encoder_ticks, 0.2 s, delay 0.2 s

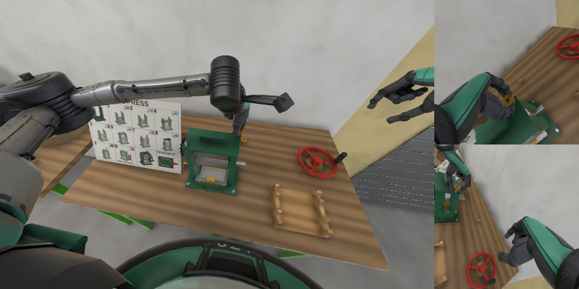R joints 58 89 -45 103 121 -60 -33, 458 -345 346, 11 20 -97, 71 67 21, 21, tips 15 22 125, 15 73 126, 6 44 74, -10 40 66, -22 39 59. L joints 84 35 -81 122 51 -88 74, 424 8 258, 0 0 -100, -98 19 0, 23, tips 15 -26 124, 23 -64 125, 6 -65 126, -10 -43 56, -22 -42 51. Torso joints 342. Base. Head 10 48. Camera 94 13 574, 63 12 -77, 17 -98 -1
2711,3065,1539,3222,3427,1364,1668,21,15,22,125,15,73,126,6,44,74,-10,40,66,-22,39,59,3002,2447,1132,3439,2630,1051,2891,23,15,-26,124,23,-64,125,6,-65,126,-10,-43,56,-22,-42,51,342,0,0,2048,2162,2595

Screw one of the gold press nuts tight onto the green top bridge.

2711,3065,1539,3222,3427,1364,1668,22,15,22,125,15,73,126,6,44,74,-10,40,66,-21,40,59,2991,2447,1123,3438,2614,1059,2894,8,16,-36,122,23,-60,124,6,-58,124,-10,-42,56,-21,-41,51,342,0,0,2048,2161,2595
